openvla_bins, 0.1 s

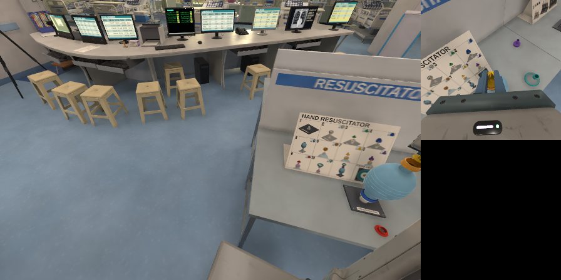R 699 46 535, 60 17 78, 59 56 -57, 13. Base. Camera 735, 0 -72 -69

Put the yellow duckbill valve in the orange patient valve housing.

128 130 131 128 127 129 0 128 128 128
